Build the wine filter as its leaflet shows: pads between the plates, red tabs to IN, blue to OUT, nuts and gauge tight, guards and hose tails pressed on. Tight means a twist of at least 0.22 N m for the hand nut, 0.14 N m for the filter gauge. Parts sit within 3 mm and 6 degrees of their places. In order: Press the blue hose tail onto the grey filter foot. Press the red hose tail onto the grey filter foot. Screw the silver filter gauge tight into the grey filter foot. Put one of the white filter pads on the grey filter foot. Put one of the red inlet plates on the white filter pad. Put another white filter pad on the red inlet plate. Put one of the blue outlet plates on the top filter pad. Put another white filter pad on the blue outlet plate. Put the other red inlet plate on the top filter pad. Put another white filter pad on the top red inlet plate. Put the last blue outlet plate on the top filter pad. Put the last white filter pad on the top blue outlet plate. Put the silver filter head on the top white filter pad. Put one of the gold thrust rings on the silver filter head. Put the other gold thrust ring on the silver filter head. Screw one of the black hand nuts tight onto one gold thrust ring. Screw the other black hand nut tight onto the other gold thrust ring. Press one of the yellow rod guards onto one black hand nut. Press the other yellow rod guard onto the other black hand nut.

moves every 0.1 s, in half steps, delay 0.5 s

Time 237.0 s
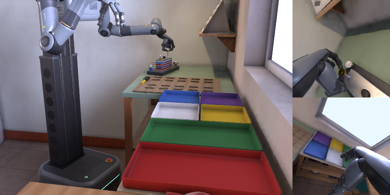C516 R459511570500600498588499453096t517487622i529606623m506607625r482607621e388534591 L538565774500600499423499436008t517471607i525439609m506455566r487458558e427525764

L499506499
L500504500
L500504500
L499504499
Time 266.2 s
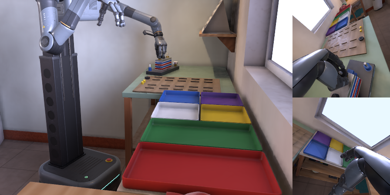C516 R459511571500600498589499453096t517487622i529606623m506607625r482607621e388534591 L520569745500600500479500598024t520473623i525432625m506433624r487458557e440486789

L496500501501594501500e567498469
L496500501501568501500
L497500503500530500500
Lt498477492i499517495m500505498
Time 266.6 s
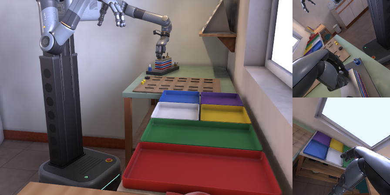C516 R460511570500600498588499453096t517487622i529606623m506607625r482607621e388534591 L520569746500600500547499588023t518473623i526431625m506436624r486457556e456490783

R497496506 L494500506
R497498503 L494500506503502500500t497479493i499516495m500504498
Lt499490497i500507498m500502499
L496498504t500501500i500500501m500500499
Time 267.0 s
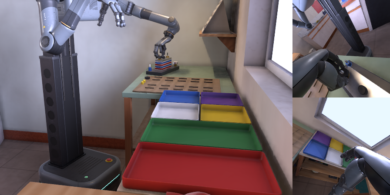C516 R460511570500600498588499453096t517487622i529606623m506607625r482607621e388534591 L520569746500600500582500557023t519473623i526430625m506437623r486457556e465491778

Lt500501500i500499500m500499500
Lt500501500i500499500m500498500
L497498506t500501500i500498500m500498500
Lt500503500i500496500m500497500
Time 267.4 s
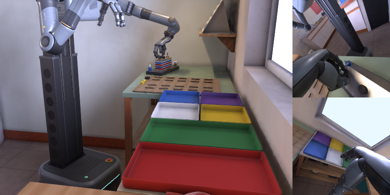C516 R460511570500600498588499453096t517487622i529606623m506607625r482607621e388534591 L520569746500600500582500557024t519473623i526429625m506436623r486457556e465491778

Lt499508500i501495500m500491500r500502504
Lt498507500i500497499m500491500r500501505
L499502501500488500500t498504500r500501505
L499504499500474500500m500498500r500501506
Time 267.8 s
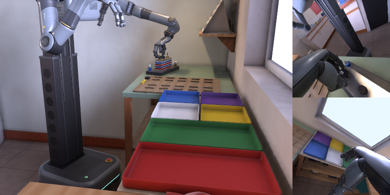C516 R459511570500600498589499453096t517487622i529606623m506607625r482607621e388534591 L520569746500600501583500556029t519475623i526427625m506433624r486457556e465490778

L499504496499448499500m500501500r500501505
L500502497499422499500i500501500
L499500501500410500500r500500502
L497500503500406500500e433472534
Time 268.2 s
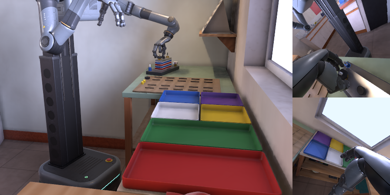C516 R459511571500600498589499454096t517487622i529606623m506607625r482607621e388534591 L519569747500600501581500559043t517482623i526423625m506423624r487459561e464490779

L497500500499404499500
L499498499499404499500t500499500i500501500
L499498501500404500500t500494500i499506500m500506500
L499498501501406499500t500488500i499511500m500511500e449452519
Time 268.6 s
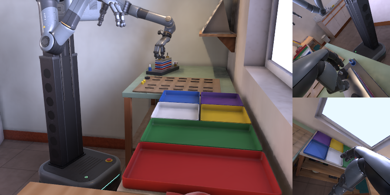C516 R459511570500600498589499453096t517487622i529606623m506607625r482607621e388534591 L519570746500600501542499591042t517483623i526424625m506424624r487460566e455488783

L499498499499434499500t500489500i499512500m500511500
L500498497497472497500t500490500i500499500
Lt501496499i500502499m500502499r500500499
Lt503486495i500507497m500506496r500500497
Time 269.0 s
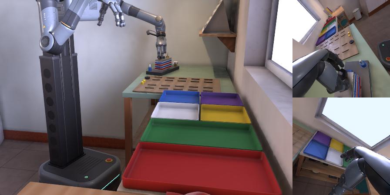C516 R459511570500600498589499453096t517487622i529606623m506607625r482607621e388534591 L520569745499600501473499596039t517481623i526426625m506425624r487460567e441482789

Lt503477491i499513496m500511494
Lm500511495r500500497
Lt502476492i499513497m500513496r500500497
Lr500500497
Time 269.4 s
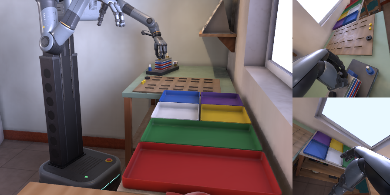C516 R459511570500600498588499453096t517487622i529606623m506607625r482607621e388534591 L520569745499600500446499584027t516474624i526431625m506431625r487460567e437477791

L501498501500528500500r500500497e503530494
L501500501500568500500r500500497
L503500500500596500500
L501500499500606500500t499477492m500511496r500499498
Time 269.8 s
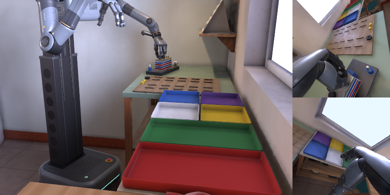C516 R459511570500600498588499453096t517487622i529606623m506607625r482607621e388534591 L520569745499600500446500584024t517473623i525433624m506432624r487460563e436477791

L501498499500582500500
L500498500501540501500t491477492i499515495m500509496r500499499
hold
L494498500t493477492i499517495m500507497r500499499
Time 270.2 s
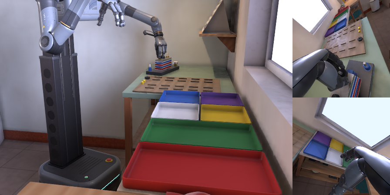C516 R459511570500600498589499453096t517487622i529606623m506607625r482607621e388534591 L519569745500600500484500599023t523472623i525432625m506434624r487460559e442485788

Lt496479493i499516496
Lt497490497i499508498m500504498
Lt501500500i500500499m500501500r500501501
Lt501501500i500499500m500499500
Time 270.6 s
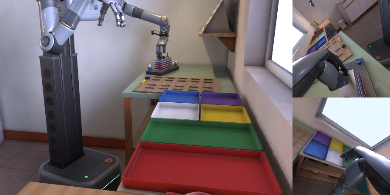C516 R460511570500600498588499453096t517487622i529606623m506607625r482607621e388534591 L520569746500600501520499598023t521472623i526430625m506435624r487459558e450488786

L494496500t500501500i500499500m500498500
Lt500501500i500498500m500497500
Lt500502500i500497500m500497500
L497500500t498509500i501493500m500490500r500501503
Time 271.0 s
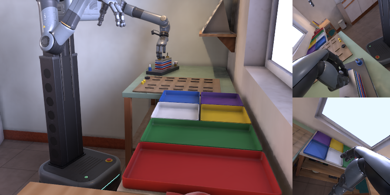C516 R460511570500600498588499453096t517487622i529606623m506607625r482607621e388534591 L520569746500600501520499598025t521474623i526429625m506435624r487458557e450487786

Lt497509500i500495500m500489500r500501506
Lt496506500i500498500m500493500
Lm500499500r500500505
L500488500
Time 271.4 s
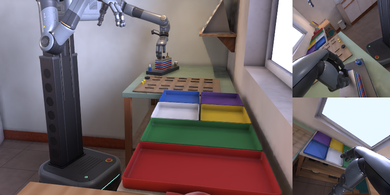C516 R459511570500600498588499453096t517487622i529606623m506607625r482607621e388534591 L519569746500600501520499598031t522476623i526427625m506431624r487459558e450487786

L499470499r500500502
L496458493500498500500r500500501
L492454483500496500500
L487464466500490500500e483474511
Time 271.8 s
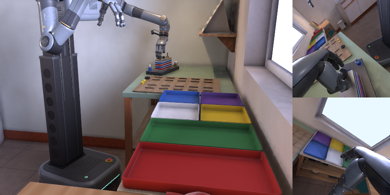C516 R459511570500600498589499453096t517487622i529606623m506607625r482607621e388534591 L519569746500600501521499598046t518484623i526422625m506421624r487460564e450487786

L479478443500482500500e481478509
L469500424500476500500e480486508
L463520411500474500500e487494504
L461534404500474500500e499496501
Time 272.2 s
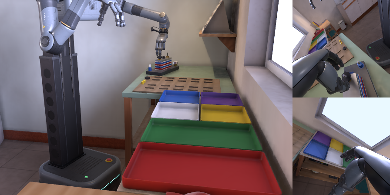C516 R459511570500600498589499453096t517487622i529606623m506607625r482607621e388534591 L518560743501600501518499598045t517484623i526423625m506422624r487460566e448483787

L466540406500476500500e516498496
L468546406499476499500
L468550409499476499500
L467552410497476500500e505560485
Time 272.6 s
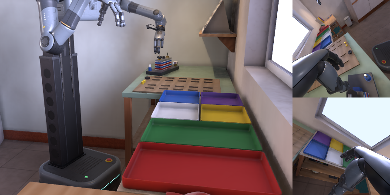C516 R459511570500600498588499453096t517487622i529606623m506607625r482607621e388534591 L513561729500600502503498600045t517484623i526423625m506422624r487460566e444480789

L467550413496476498500e479594478
L469548421497480497500
L475546436499484499500
L483542453499490499500
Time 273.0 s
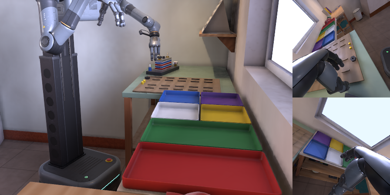C516 R459511570500600498588499453096t517487622i529606623m506607625r482607621e388534591 L506570709499600502485498599045t517484623i526423625m506422624r487460566e449481787

L491536470
L496524484
hold
L497502500
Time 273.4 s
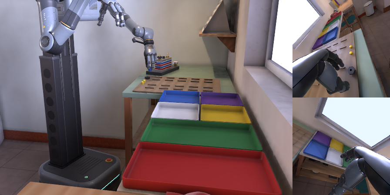C516 R459511570500600498589499453096t517487622i529606623m506607625r482607621e388534591 L500581692499600501470499595045t517484623i526423625m506422624r487460566e444501782

hold
L500500500500498500500
L501506499
L501516501
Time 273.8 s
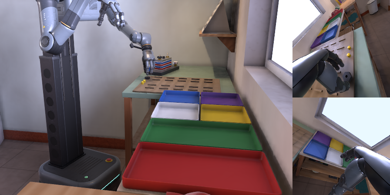C516 R459511570500600498589499453096t517487622i529606623m506607625r482607621e388534591 L498586688499600500469500595045t517484623i526423625m506422624r487460566e442508778

L501522501
L501524501
L501522499
L500520500i500501500
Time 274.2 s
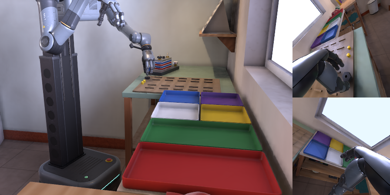C516 R459511570500600498588499453096t517487622i529606623m506607625r482607621e388534591 L498586688499600500468500595045t517484623i526423625m506422624r487460566e442508778

L500512500t500494500i499506500m500506500
L500506500t500488500i499512500m500511500
Li499512500m500511500
Lt500490500i499508500m500511500
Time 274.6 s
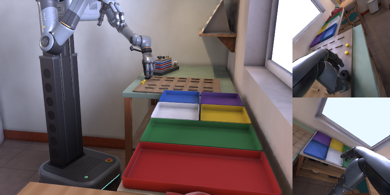C516 R459511570500600498588499453096t517487622i529606623m506607625r482607621e388534591 L499591688499600500468500595045t517484623i526423625m506422624r487460566e442510776

Lt500497499i500503499m500500499
Lt501487496i499507497m500503497r500500498
L500494500t502482495i499509497m500505497r500500497
L499480499t502484495r500500497
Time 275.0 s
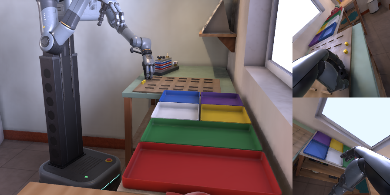C516 R459511570500600498588499453096t517487622i529606623m506607625r482607621e388534591 L499593688499600500468500595028t517476624i525432625m506432624r487460566e442511776

L499468499t502483495i499511497m500507498r500500497
L500466500t502484496i499512497r500500497
L500474500r500500497
Lr500500497
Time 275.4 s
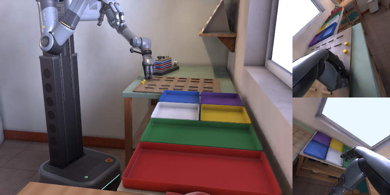C516 R459511570500600498588499453096t517487622i529606623m506607625r482607621e388534591 L499593688499600500468500595025t517474623i525432625m506433623r487460565e442511776

hold
Lt503483495i499511497r500499498
hold
L505490509500494500500
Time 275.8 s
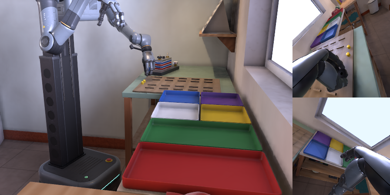C516 R459511570500600498588499453096t517487622i529606623m506607625r482607621e388534591 L498586687500600500468500595025t517474623i525433625m506434624r487460561e442508778

L514476520500486500500r500499499
L520472530500478500500
L527476535500468500500
L529480533500464500500
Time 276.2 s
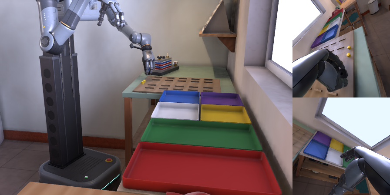C516 R459511570500600498588499453096t517487622i529606623m506607625r482607621e388534591 L499586687499600500468500595025t517474623i525433625m506434624r487459558e442508778

L528484532500462500500t502480495i499512497m500507498r500499499
L526488530500462500500t503478493i499514496m500508497
L528490532501462499500t503475493i499515496m500510497
L528488532501462499500
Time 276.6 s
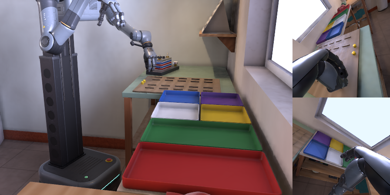C516 R459511570500600498588499453096t517487622i529606623m506607625r482607621e388534591 L503581693499600500453500588025t517474623i525433625m506434624r487458557e437507780

L527488535501462501500
L527488535500462500500t503476492i499516495
L527488535501464499500
L525488535501464499500t503479494i499514496m500508497
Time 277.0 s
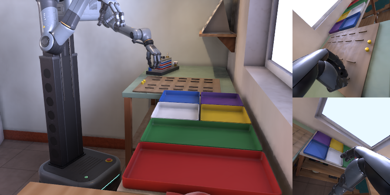C516 R459511570500600498588499453096t517487622i529606623m506607625r482607621e388534591 L509578700499600499430500572024t517474623i525433625m506434624r486457556e428512777

L526486536500462500500t503481494i499513496m500507497
L526486536500462500500t503479493i499514496m500508497
L529486536501462499500t503481494i499513496m500507497
L527486537501462499500t503478493i499514496m500508497
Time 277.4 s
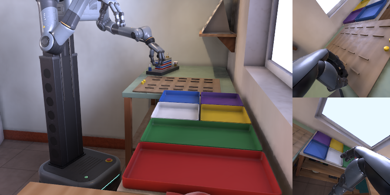C516 R459511570500600498588499453096t517487622i529606623m506607625r482607621e388534591 L516575708499600499411500546024t517474623i525433625m506434624r486457556e422517772

L523486539501464501500t503476492i499515495m500509496
L522482540501464501500
L522482540500462500500
L520482542501462499500t503478493i499514496m500508497
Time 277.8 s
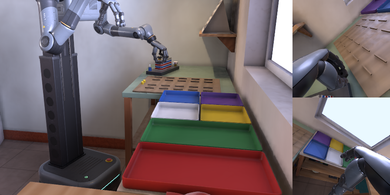C516 R459511570500600498588499453096t517487622i529606623m506607625r482607621e388534591 L522572715500600499403500523024t517474623i525433625m506434624r486457556e419522766

L517482541501462499500t503476492i499515495m500509497
L516484540500462500500t503478493i499514496m500508497
L516484540500464500500t503476492i499515495m500509497
L515486541501464501500t503480494i499513496m500507498
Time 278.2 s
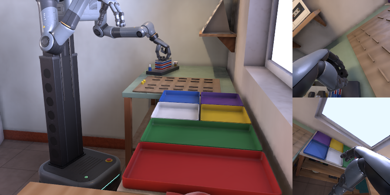C516 R459511570500600498588499453096t517487622i529606623m506607625r482607621e388534591 L527569724499600499400499495024t517474623i525433625m506434624r486457556e419527761

L513486543503462500500t503482495i499512497m500506498
L512486541501462499500
L510484540500462500500t503480494i499514496m500508497
L509486538500464500500t502482495i499513497m500506498
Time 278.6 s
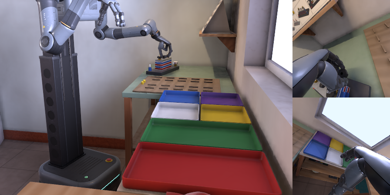C516 R459511570500600498588499453096t517487622i529606623m506607625r482607621e388534591 L531565733500600498406499467024t517474623i525433625m506434624r486457556e422530756

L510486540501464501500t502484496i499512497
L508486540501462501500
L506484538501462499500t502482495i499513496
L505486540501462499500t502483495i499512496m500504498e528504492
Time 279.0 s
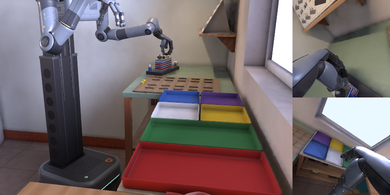C516 R459511570500600498588499453096t517487622i529606623m506607625r482607621e388534591 L534562743500600498419499442024t517474623i525432625m506434624r486457556e426533751

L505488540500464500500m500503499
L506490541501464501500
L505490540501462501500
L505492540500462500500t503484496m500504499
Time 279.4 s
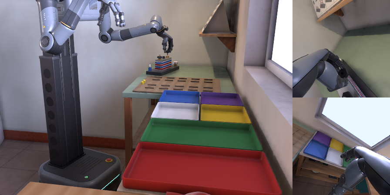C516 R459511570500600498588499453096t517487622i529606623m506607625r482607621e388534591 L536559753501600499441499419024t517474623i525433625m506436624r486457556e432535747

L506494541500462500500t503483495i499513496
L505498540500464500500
L503502538501464499500
L503510533503470500500
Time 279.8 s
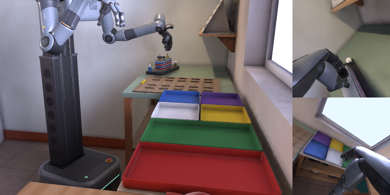C516 R459511570500600498588499453096t517487622i529606623m506607625r482607621e388534590 L537557761501600499462499407024t517474623i525432625m506435624r486457556e439535745

L502518523501478501500
L501520513500488500500
L498516504
L499508501
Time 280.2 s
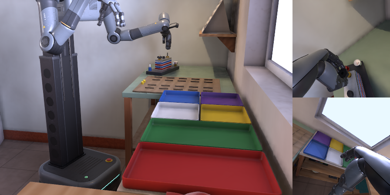C516 R459511570500600498588499453096t517487622i529606623m506607625r482607621e388534590 L537557770501600499489499401023t517474623i525432625m506435624r486457556e446535742

L499504499
L500502500
hold
L500500500
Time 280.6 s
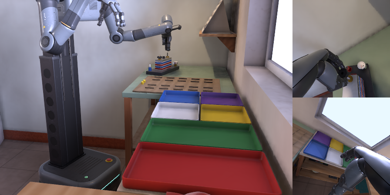C516 R459511570500600498588499453096t517487622i529606623m506607625r482607621e388534590 L538560774501600499500499400023t517474623i525432625m506435624r486457556e448535741

hold
hold
L497500500
L492504500501500499500
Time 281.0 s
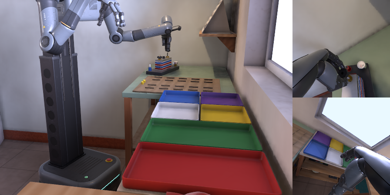C516 R459511570500600498588499453096t517487622i529606623m506607625r482607621e388534590 L538561774501600499500499400023t517474623i525432625m506435624r486457556e448535741

L492504500e487500507
L494504500
L499502501
L499506501
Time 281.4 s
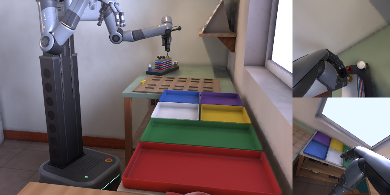C516 R459511570500600498588499453096t517487622i529606623m506607625r482607621e388534590 L537561774501600499500499400023t517474623i525432625m506435624r486457556e448535741

L499508501
L500512500
L500510500
Lt503481495i499514496m500505498
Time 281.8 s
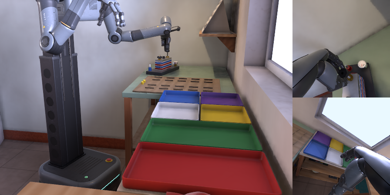C516 R459511570500600498589499453096t517487622i529606623m506607625r482607621e388534591 L536562774502600500500500400023t517474623i525432625m506435624r486457556e446535742

hold
hold
L500508500
L500516500
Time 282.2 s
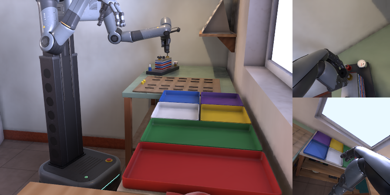C516 R459511570500600498588499453096t517487622i529606623m506607625r482607621e388534591 L536564774502600500500500400023t517474623i525432625m506435624r486457556e446535742

L500520500
L500518500500506500500
L500510500500538500500
L500502503500572500500
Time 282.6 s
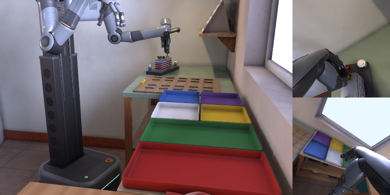C516 R459511570500600498588499453096t517487622i529606623m506607625r482607621e388534591 L536565774502600500500500400023t517474623i525432625m506436624r486457556e446535741

L500502503500588500500t503478493i499515496e424482562
L500502503499590499500t503476492i499516495m500506498
L500502503499592499500
L501502501500586500500t502482495i499513497m500505499
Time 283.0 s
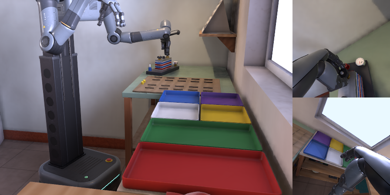C516 R459511570500600498589499453096t517487622i529606623m506607625r482607621e388534591 L537568773501600500481500402023t517474623i525432625m506436623r486457556e442536743

L501500501500554500500t501494499i500504499m500501500e472468546
Lt500501500i500499500m500499500
Lt500501500i500499500m500499500
Lt499502500i500499500m500498500
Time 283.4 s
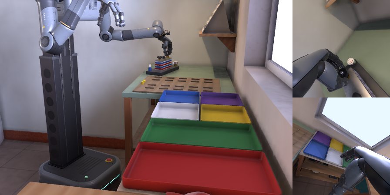C516 R459511570500600498589499453096t517487622i529606623m506607625r482607621e388534591 L537568773501600499430500429023t518473623i525432625m506436623r486457556e427530756

L501500499500492500500t500502500i500498500m500497500
L504500499501484501500
L504500499501482501500t500503500i500497500m500497500
L503502500501484501500i500498500
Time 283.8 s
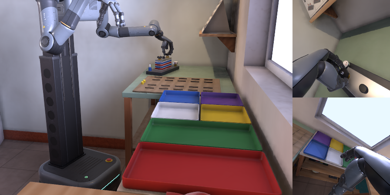C516 R459511570500600498589499453096t517487622i529606623m506607625r482607621e388534591 L537568773501600499415500447026t518475623i526430625m506435624r486457556e424526762

L501502507500490500500
L500500517500496500500
L499498525
L503500533
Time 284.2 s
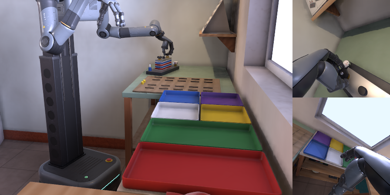C516 R459511570500600498588499453096t517487622i529606623m506607625r482607621e388534591 L537568773500600499420500440032t518478623i526428625m506432624r486457556e426528760

L516500534
L530500529t500495499
L542500510t501493499
L547500488t503491499
